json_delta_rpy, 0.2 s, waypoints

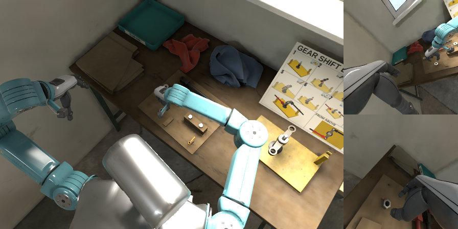R 572 72 877, 0 0 -100, 66 75 0, 22, tips 15 21 124, 15 73 125, 6 44 74. L 378 278 1161, 0 0 -100, -100 0 0, 96, tips 15 12 123, 21 -106 124, 4 -106 125. Base. Camera 76 -144 1830, 43 16 -89, 24 -97 -5

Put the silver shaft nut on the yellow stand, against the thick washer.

{"right": {"position": {"x": -6.7, "y": 2.6, "z": -7.5}, "rotation": {"roll": 0.0, "pitch": 0.0, "yaw": -2.0}, "thumb": {"thumb_x": 0.0, "thumb_y": -0.2, "thumb_z": 0.0}, "index": {"index_x": -0.6, "index_y": 0.1, "index_z": 0.2}, "middle": {"middle_x": -0.1, "middle_y": 0.0, "middle_z": 0.1}}, "base": {"forward": -0.1, "left": 0.1, "turn_left": 0.0}}
